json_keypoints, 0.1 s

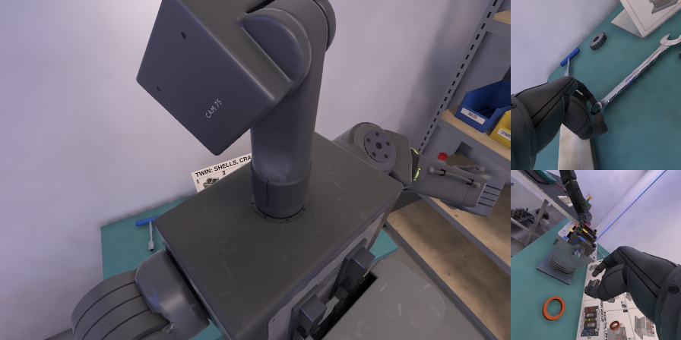R 229 -353 241, 11 23 -97, 42 87 25, 11, tips 12 23 105, 13 56 105, 6 37 62, -8 34 55, -18 33 50. L 403 112 13, 1 0 -100, -99 15 -1, 10, tips 14 -23 90, 15 -54 92, 5 -37 53, -9 -35 47, -18 -35 43. Base. Camera -97 145 976, 56 -42 -72, -64 -77 -4
{"right": {"points": [215.4, -380.3, 356.8, 222.1, -366.2, 236.9, 235.0, -339.6, 244.7], "thumb": [12.3, 23.2, 104.8], "index": [12.9, 55.8, 105.0], "middle": [5.7, 36.8, 61.8], "ring": [-8.2, 33.7, 55.1], "little": [-17.9, 32.7, 49.9]}, "left": {"points": [401.9, 111.8, 132.6, 388.0, 114.1, 12.5, 417.5, 109.7, 12.7], "thumb": [14.4, -23.3, 90.4], "index": [14.6, -54.1, 91.6], "middle": [5.3, -37.3, 53.0], "ring": [-8.7, -35.0, 47.4], "little": [-18.2, -34.7, 43.1]}, "base": [0.0, 0.0, 0.000]}

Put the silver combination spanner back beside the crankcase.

{"right": {"points": [215.4, -380.7, 356.7, 222.0, -366.4, 236.8, 234.9, -339.8, 244.6], "thumb": [12.4, 23.2, 104.8], "index": [12.8, 55.8, 104.9], "middle": [5.7, 36.9, 62.0], "ring": [-8.2, 33.7, 55.2], "little": [-17.8, 32.6, 49.9]}, "left": {"points": [407.1, 128.0, 133.4, 397.3, 129.1, 13.4, 417.0, 126.0, 13.4], "thumb": [14.8, -26.6, 88.9], "index": [15.6, -48.3, 89.3], "middle": [5.3, -37.3, 52.9], "ring": [-8.8, -35.1, 47.2], "little": [-17.9, -34.8, 43.2]}, "base": [-0.1, -0.1, 0.000]}
